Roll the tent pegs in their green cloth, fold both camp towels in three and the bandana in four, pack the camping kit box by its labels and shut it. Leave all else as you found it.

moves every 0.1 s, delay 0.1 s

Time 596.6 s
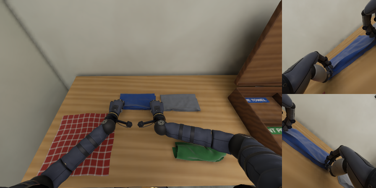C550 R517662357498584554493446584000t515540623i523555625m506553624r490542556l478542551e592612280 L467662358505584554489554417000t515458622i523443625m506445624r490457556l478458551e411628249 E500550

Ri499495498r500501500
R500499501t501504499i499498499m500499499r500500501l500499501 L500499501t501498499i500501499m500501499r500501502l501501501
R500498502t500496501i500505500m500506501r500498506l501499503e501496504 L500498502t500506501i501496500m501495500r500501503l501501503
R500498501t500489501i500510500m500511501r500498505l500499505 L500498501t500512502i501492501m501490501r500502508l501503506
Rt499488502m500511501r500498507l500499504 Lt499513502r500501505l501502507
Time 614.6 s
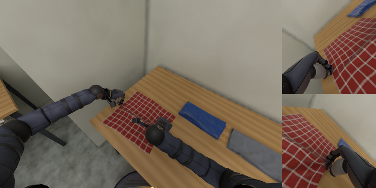C550 R523655315502600502553497585000t516541623i524555625m506555624r490543556l478542551e577630255 L465655359502600502431503428000t514459625i523452625m506450625r490459562l479460556e392595285 E500550

Lt502491497i500501499m499503499r500500501
Lm499503499r500500499l500500499
Li500500499l500499498
Lt501493498m500502499
hold
Lt502492498l500500501
hold
Lt502493498
Li500499500r499500501
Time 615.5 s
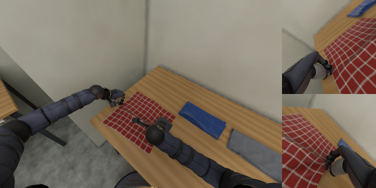C550 R523655315502600502553497585000t516541623i524555625m506555624r490543556l478542551e577630255 L465655359502600502431503428000t514459625i523452625m506450625r490460563l479460557e392595285 E500550

hold
Lr500500501
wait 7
Lr500500499
L503502501t501494498i501498500m500500499
L511509502t501507500i502488502m501489501r500500501l500501501
L515516502t501523501i503472503m501476502r500500502l500500502
L509518501t501533500i501467500m500469500l500501502
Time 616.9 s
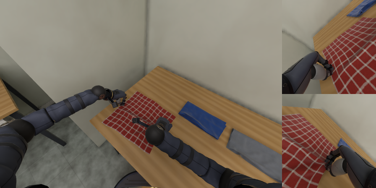C550 R523655315502600502553497585000t516541623i524555625m506555624r490543556l478542551e577630255 L469659360502600502431503428011t515466625i525441628m507438626r490460564l478461558e395597287 E500550

L502514500t500524499i499477499m499477499r500500502
L499507500i498487498
Li499495499
Lm500499500
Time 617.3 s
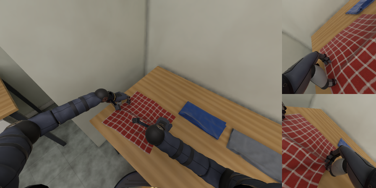C550 R523655315502600503553497585000t516541623i524555625m506555624r490543556l478542551e577630255 L469663360502600502431503428058t515490624i524417626m506416625r490460566l478461559e397599286 E500550

R500500500 L501499500
hold
hold
L500505500
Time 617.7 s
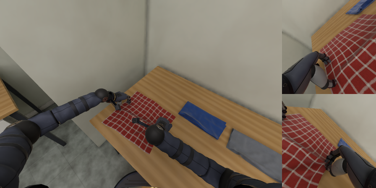C550 R523655315502600502553497585000t516541623i524555625m506555624r490543556l478542551e577630255 L470663360502600502431503428059t515491624i524416626m506416625r490460566l478461559e397599286 E500550

L500509500
L500507499
hold
hold
